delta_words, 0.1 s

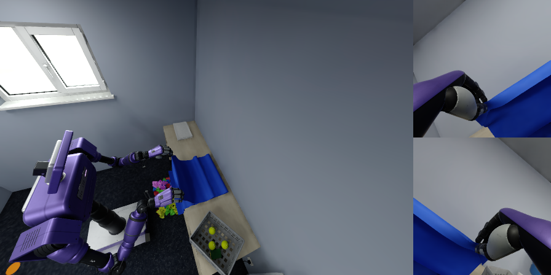R -155 1345 556, 68 67 28, 63 -74 24, 3, tips 27 71 218, 38 99 221, 7 100 219, -22 92 213, -48 95 191. L -336 1346 1009, 69 67 27, -63 74 -25, 1, tips 27 -83 215, 37 -112 219, 7 -108 220, -22 -106 213, -48 -109 191. Camera 2450, 5 70 71, 100 -8 0

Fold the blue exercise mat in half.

R left 39 down 30 near 16 tipnear 1 cw 1 tipleft 2 close 3t502529489i498478492m500494497r500500500 L left 40 down 29 near 14 tipleft 2 close 1t503481492i499512496m500508497
